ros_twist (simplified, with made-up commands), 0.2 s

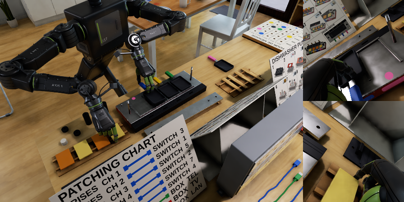R 469 -376 25, 0 0 -100, 96 -28 0, 50, tips 15 2 125, 15 90 126, 6 45 63, -10 43 56, -22 42 51. L 410 -92 66, 5 -11 -99, -97 23 -7, 71, tips 15 -5 124, 24 -91 125, 7 -91 125, -10 -42 56, -22 -41 51. Base. Camera 980 -653 767, -48 51 -71, 76 65 -5

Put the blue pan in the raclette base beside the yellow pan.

right_twist: {linear: {x: 0.000, y: 0.000, z: 0.000}, angular: {x: 0.00, y: 0.00, z: 0.00}}
right_gripper: {position: 0.035}
right_thumb: {thumb_x: 0.000, thumb_y: 0.000, thumb_z: 0.000}
right_index: {index_x: 0.000, index_y: 0.000, index_z: 0.000}
right_middle: {middle_x: 0.000, middle_y: 0.000, middle_z: 0.000}
right_ring: {ring_x: 0.000, ring_y: 0.000, ring_z: 0.000}
right_little: {little_x: 0.000, little_y: 0.000, little_z: 0.000}
left_twist: {linear: {x: 0.002, y: 0.016, z: -0.029}, angular: {x: 0.04, y: -0.02, z: 0.00}}
left_gripper: {position: 0.056}
left_thumb: {thumb_x: 0.005, thumb_y: 0.004, thumb_z: 0.004}
left_index: {index_x: 0.000, index_y: 0.000, index_z: 0.000}
left_middle: {middle_x: 0.000, middle_y: 0.000, middle_z: 0.000}
left_ring: {ring_x: -0.001, ring_y: -0.005, ring_z: 0.000}
left_little: {little_x: 0.000, little_y: 0.000, little_z: 0.000}
cmd_vel: {linear: {x: 0.000, y: 0.000}, angular: {z: 0.00}}
